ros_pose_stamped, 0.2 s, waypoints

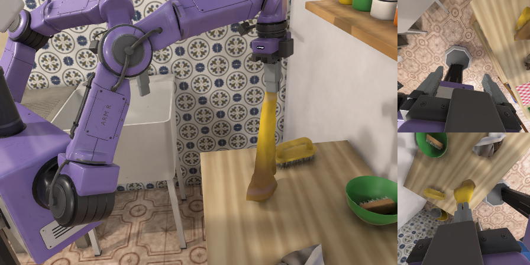R 541 -372 362, 0 -7 -100, -100 -3 0, 2. L 355 -53 357, 0 0 -100, 0 -100 0, 94. Camera -105 -764 684, 60 62 -51, 68 -73 -8
right_pose: {position: {x: 0.5409, y: -0.3725, z: 0.3620}, orientation: {x: 0.718, y: -0.695, z: 0.024, w: 0.025}}
right_gripper: {position: 0.0018}
left_pose: {position: {x: 0.3549, y: -0.0525, z: 0.3571}, orientation: {x: -1.000, y: 0.000, z: 0.000, w: 0.000}}
left_gripper: {position: 0.0940}

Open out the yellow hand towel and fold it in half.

right_pose: {position: {x: 0.5367, y: -0.3636, z: 0.3798}, orientation: {x: 0.718, y: -0.695, z: 0.024, w: 0.025}}
right_gripper: {position: 0.0050}
